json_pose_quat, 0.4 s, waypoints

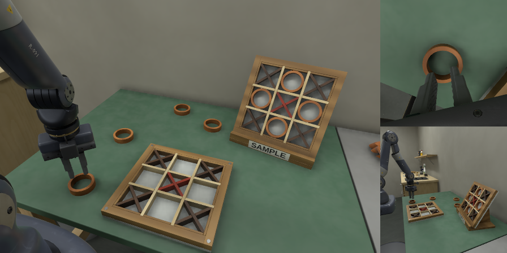R 325 94 59, -1 0 -100, 71 -70 0, 22. Base. Camera -3 -307 506, 78 25 -57, 32 -95 2
{"arm": {"position": [0.325, 0.094, 0.059], "rotation": [0.000, 0.922, 0.387, -0.003], "gripper": 0.022}, "base": [0.000, 0.000, 0.000]}

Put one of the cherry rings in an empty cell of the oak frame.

{"arm": {"position": [0.326, 0.096, 0.051], "rotation": [-0.003, 0.922, 0.387, -0.002]}}
